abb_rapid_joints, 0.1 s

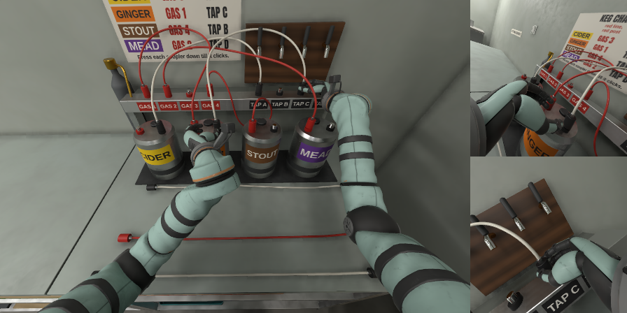R joints 64 19 15 71 43 -51 76, 807 -249 275, 63 75 -20, 76 -64 2, 15, tips 15 27 104, 21 54 105, 3 55 105. L joints 50 6 -30 116 -1 -120 162, 599 59 253, 91 -28 -31, -31 -95 -3, 33, tips 13 -16 104, 18 -62 105, 4 -61 105. Torso joints 176. Base. Head 0 32. Camera 214 -20 535, 71 1 -71, 0 -100 -2
T_ROB_R: MoveAbsJ [63.7,18.9,15.4,70.7,42.7,-51.3,75.9], vmax, fine, tool0;
T_ROB_R: g_MoveTo 15.2;
T_ROB_R: Set_thumb [15.4,26.8,103.9];
T_ROB_R: Set_index [21.3,54.2,105.1];
T_ROB_R: Set_middle [3.4,55.1,105.2];
T_ROB_L: MoveAbsJ [50.5,5.9,-29.6,115.7,-0.8,-120.2,162.0], vmax, fine, tool0;
T_ROB_L: g_MoveTo 32.7;
T_ROB_L: Set_thumb [13.2,-16.4,104.3];
T_ROB_L: Set_index [18.1,-62.0,104.9];
T_ROB_L: Set_middle [3.9,-61.4,104.7];
Set_torso [176.5];
Set_base [0.0,0.0,0.0];
Set_head [0.0,31.9];

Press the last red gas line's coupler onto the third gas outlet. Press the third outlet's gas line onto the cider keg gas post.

T_ROB_R: MoveAbsJ [63.6,18.9,15.5,71.4,42.7,-52.0,76.3], vmax, fine, tool0;
T_ROB_R: g_MoveTo 0.2;
T_ROB_R: Set_thumb [18.7,58.8,87.9];
T_ROB_R: Set_index [16.5,32.3,95.3];
T_ROB_R: Set_middle [3.5,44.3,100.8];
T_ROB_L: MoveAbsJ [50.4,5.9,-29.6,115.9,-0.8,-120.3,162.0], vmax, fine, tool0;
T_ROB_L: g_MoveTo 32.5;
T_ROB_L: Set_thumb [13.0,-16.5,104.3];
T_ROB_L: Set_index [18.1,-61.8,104.9];
T_ROB_L: Set_middle [3.9,-61.3,104.7];
Set_base [-0.2,0.1,0.0];
Set_head [-0.1,31.9];
